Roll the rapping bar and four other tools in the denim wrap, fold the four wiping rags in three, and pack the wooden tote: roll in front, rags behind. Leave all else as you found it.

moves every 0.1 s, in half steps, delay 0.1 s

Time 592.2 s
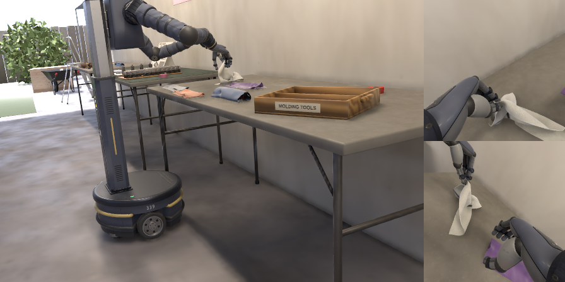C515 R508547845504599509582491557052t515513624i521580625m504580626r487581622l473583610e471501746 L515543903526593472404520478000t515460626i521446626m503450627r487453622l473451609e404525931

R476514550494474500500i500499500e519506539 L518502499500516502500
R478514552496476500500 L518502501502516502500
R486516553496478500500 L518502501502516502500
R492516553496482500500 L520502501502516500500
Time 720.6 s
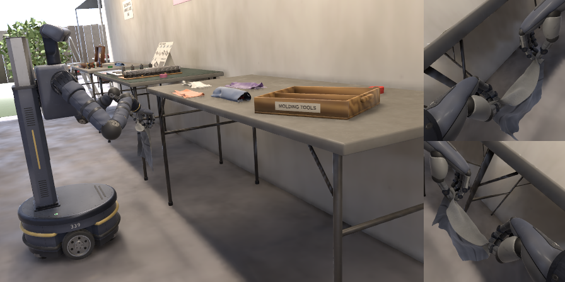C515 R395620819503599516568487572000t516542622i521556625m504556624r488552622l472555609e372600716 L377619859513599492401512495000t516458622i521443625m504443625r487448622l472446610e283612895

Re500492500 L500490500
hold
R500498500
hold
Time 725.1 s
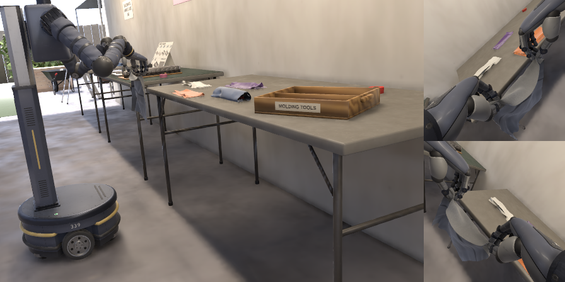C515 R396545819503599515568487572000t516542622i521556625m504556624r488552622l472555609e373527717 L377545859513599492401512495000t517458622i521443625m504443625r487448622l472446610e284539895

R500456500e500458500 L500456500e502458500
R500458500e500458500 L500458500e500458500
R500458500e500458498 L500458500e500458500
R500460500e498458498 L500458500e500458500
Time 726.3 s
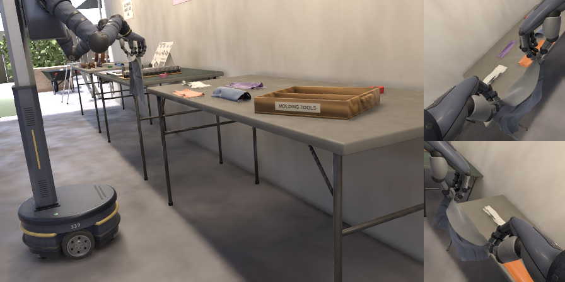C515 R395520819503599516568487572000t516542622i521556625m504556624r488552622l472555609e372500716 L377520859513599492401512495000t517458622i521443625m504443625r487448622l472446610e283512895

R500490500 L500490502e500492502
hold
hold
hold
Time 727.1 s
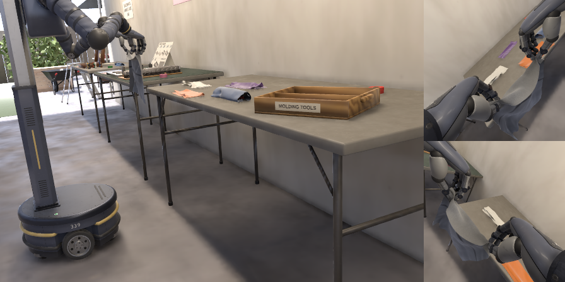C515 R395517819503599515568487572000t516542622i521556625m504556624r488552622l472555609e372497716 L377517859513599492401512495000t517458622i521443625m504443625r487448622l472446610e283509895

R500452500e502458500 L500452500e504458500
R500444500e504454502 L500444498e506454502
R498448500e502456502 L500448498e504456502
R498456500e500458500 L500456500e500458500
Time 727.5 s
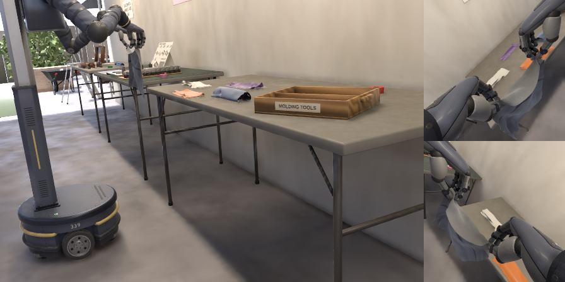C515 R396508819503599515568487572000t516542622i521556625m504556624r488552622l472555609e373489716 L377507859513599492401512495000t517458622i521443625m504443625r487448622l472446610e284501895

R500458500e500458498 L500458500e500458500
R500458500e500458498 L498458500e500458500
R500458500e500458498 L498458500e500458500
R500460500e498458498 L500460500e498458500
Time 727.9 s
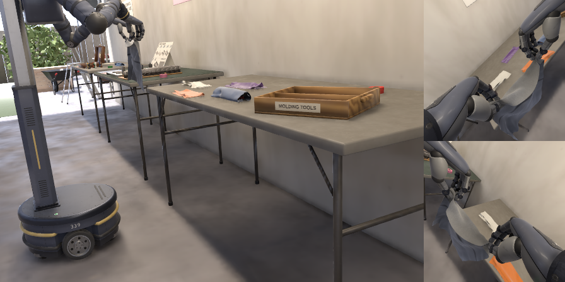C515 R395498819503599515568487572000t516542622i521556625m504556624r488552622l472555609e373479717 L377498859513599492401512495000t517458622i521443625m504443625r487448622l472446610e284492895

R500466500e496460496 L500466500e494458498
R500480500e494470496 L500480500e492470499
Re498488498
hold
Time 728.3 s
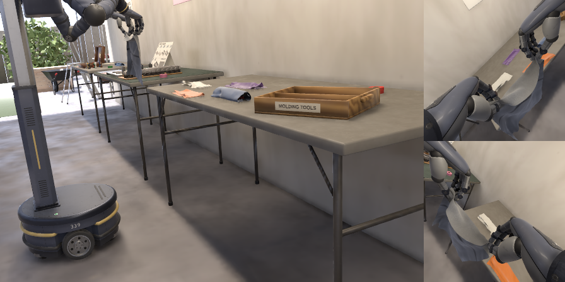C515 R395491819503599516568487572000t516542622i521556625m504556624r488552622l472555609e372471716 L377491859513599492401512495000t517458622i521443625m504443625r487448622l472446610e283483895

hold
hold
hold
B500500499
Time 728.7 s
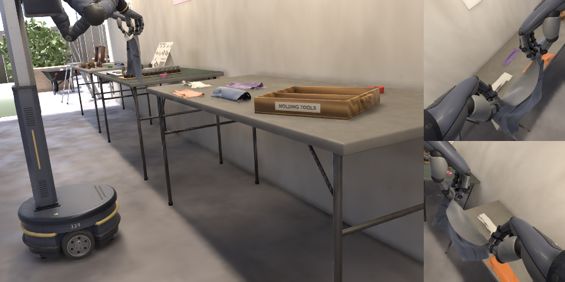C515 R396492819503599515568487572000t516542622i521556625m504556624r488552622l472555609e372471716 L377491859513599492401512495000t517458622i521443625m504443625r487448622l472446610e283483895

R498498500 B500500493
B500500484
B500500473
B500500464
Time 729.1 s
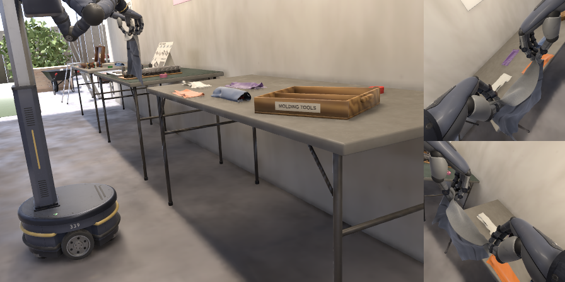C515 R396491816503599515569487571000t516542622i521556625m504556624r488552622l472555609e371471714 L378491858513599492401512497000t517458622i521443625m504443625r487448622l472446610e285483895

R502498496 L502498496 B500500455
B500500448
B500500440
R500500498 B500500434
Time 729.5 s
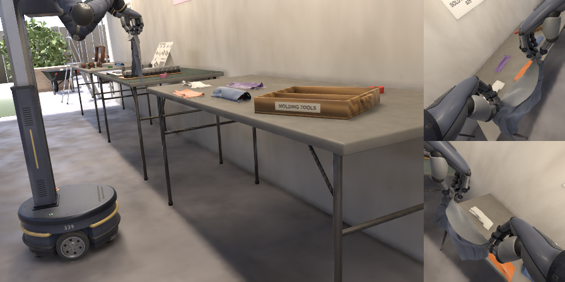C515 R399491801505599515578487562000t516542622i521556625m504556624r488552622l472555609e360471703 L386491844511599490401512509000t517458622i521443625m504443625r487448622l472446610e298483893

B500500428
Rt501510497 L500500498 B500500424
B500500420
B500500418
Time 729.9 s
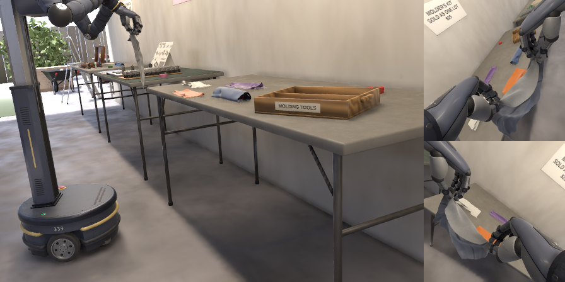C515 R398491776508599513589487544000t516543622i521556625m504554623r488552622l472555609e341471688 L395491820509599488405512530000t517458622i521443625m504443625r487448622l472446610e320483886

Ri499491497m500499500l500499500 B500500417
Rt501510496r500499500 B500500417
Rm500499500 B500500418
Rm500499500l501499500 B500500420
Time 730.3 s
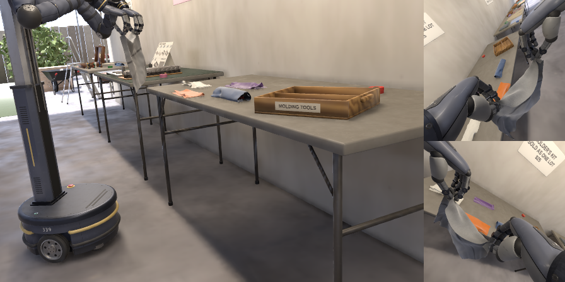C515 R391491747511599511597487521000t516544622i521557625m504554623r488552622l472554609e314471676 L399491791506599486415512552000t517458622i521443625m504443625r487448622l472446610e342483873

Ri499490497 B500500424
Ll500501500 B500500429
B500500434
Rm500499500r500499500l500499500 B500500441
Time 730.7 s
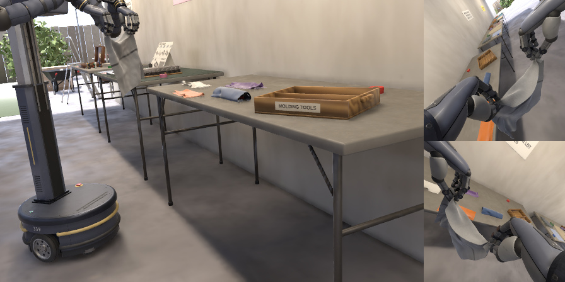C515 R379491722513599508599487499000t515543622i521557626m504553623r488551622l473553609e287471670 L396491763503599486429512570000t517458622i521443625m504443625r487448622l472446610e359483857

B500500448
Rt502511496i500490496 B500500456
R500500502 B500500465
L500500504 B500500475
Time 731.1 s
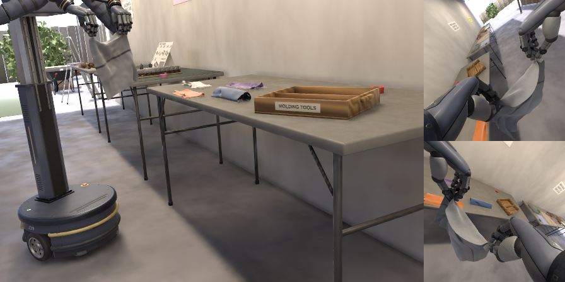C515 R367491707514599506598487483000t515543622i521557626m504552623r488550622l473553609e268471670 L391491745500599485441512580000t517458622i521443625m504443625r487448622l472447610e369483843

R502500504 B500500484
hold
L502498502 B503500499
B508500501
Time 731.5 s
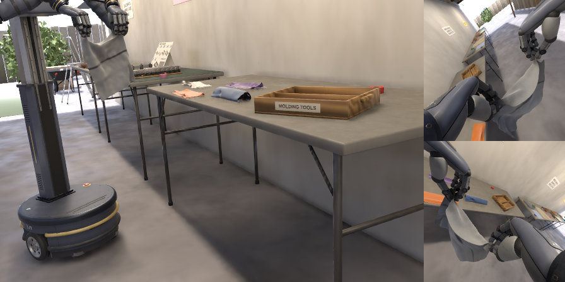C515 R362491703515599506597487478000t516544622i522557626m504552623r488550622l473552609e262471671 L388491739500599485446512583000t517458622i521443625m504443625r487448622l472447610e372483838

L502500500 B514500501
B519500500
B525500500
B531500500
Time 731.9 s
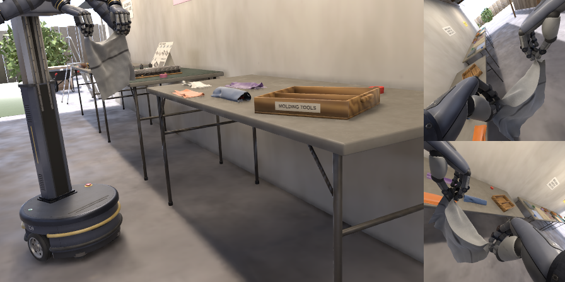C515 R367491700515599505597487478000t516544622i522557626m504552623r488550622l473552609e267471668 L392491737500599485445512583000t517458622i521443625m504443625r487448622l472447610e376483836

R502500500 B536500500
B541500500
B546500500
B550500500
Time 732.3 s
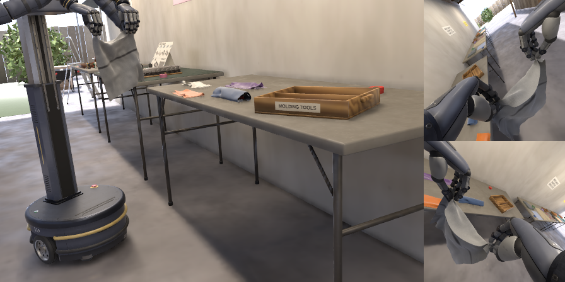C515 R379491692515599505597487478000t515544622i522557626m504552623r488550622l473552609e279471660 L404491728500599485445512583000t517458622i521443625m504443625r487448622l472447610e388483827

B554500500
B558500500
B562500500
B565500500
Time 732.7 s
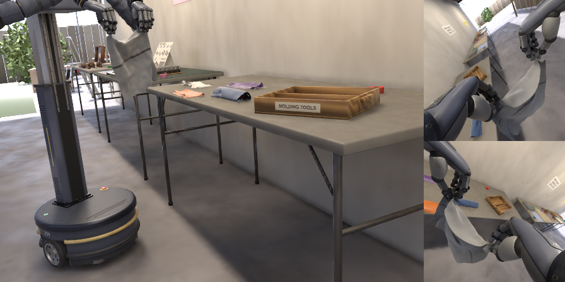C515 R398491678515599505597487478000t515544622i522557626m504552623r488550622l473552609e298471647 L423491715500599485445512583000t517458622i521443625m504443625r487448622l472447610e407483814

B568500500
B571500500
B573500500
B574500500
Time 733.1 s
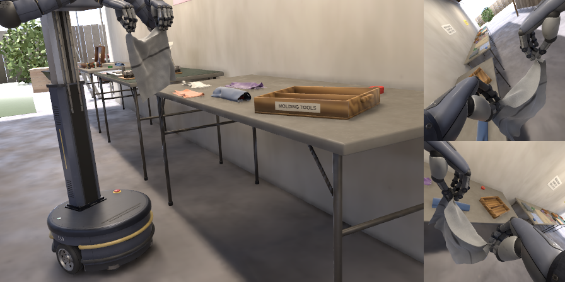C515 R421491662515599505597487478000t515544622i522557626m504552623r488550622l473552609e321471630 L447491699500599485445512583000t517458622i521443625m504443625r487448622l472447610e430483798

B574500500
B575500500
B576500500
B576500500
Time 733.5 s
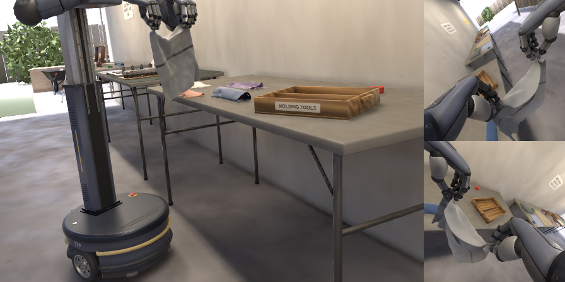C515 R447491644515599505597487478000t515544622i522557626m504552623r488550622l473552609e347471612 L473491680500599485445512583000t517458622i521443625m504443625r487448622l472447610e456483779

B575500500
B573500500
B572500500
B570500500
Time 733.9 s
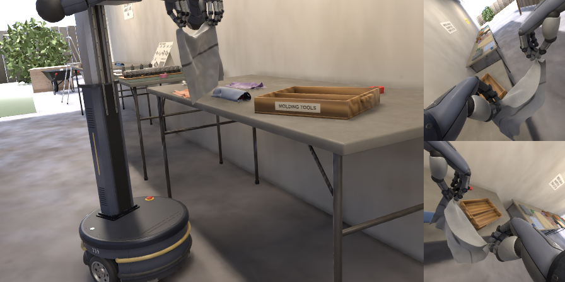C515 R474491625515599505597487478000t515544622i522557626m504552623r488550622l473552609e374471594 L500491662499599485445512583000t517458622i521443625m504443625r487448622l472447610e483483761

B568500500
B565500500
B561500500
B557500500
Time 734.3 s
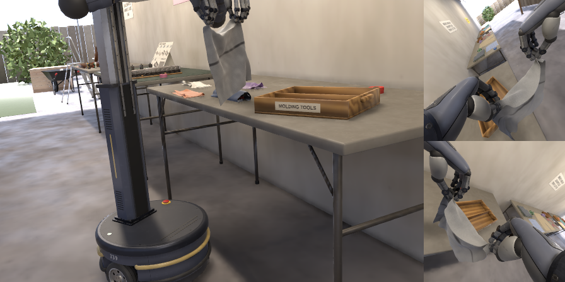C515 R498491609515599505597487478000t515544622i522557626m504552623r488550622l473552609e398471577 L523491645500599485445512583000t517458622i521443625m504443625r487448622l472447610e507483744

B554500500
B550500500
B545500500
B540500500
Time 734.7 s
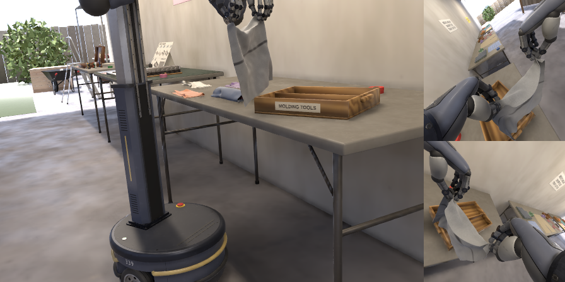C515 R517491595515599505597487478000t515544622i522557626m504552623r488550622l473552609e417471564 L543491632499599485445512583000t517458622i521443625m504443625r487448622l472447610e526483731

B535500500
B530500500
R496498502500500498500 B524500500
B519500500
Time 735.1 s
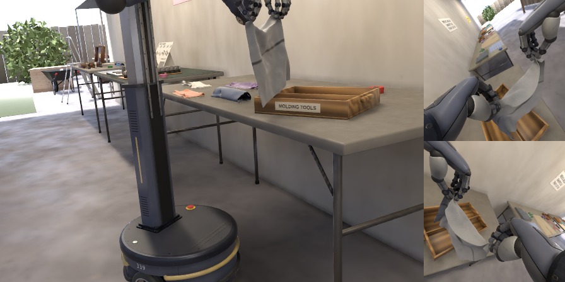C515 R530491586515599505597487478000t515544622i522557626m504552623r488550622l473552609e429471555 L555491623499599485445512583000t517458622i521443625m504443625r487448622l472447610e538483722

B513500500
B507500500
B502500502
B500500507
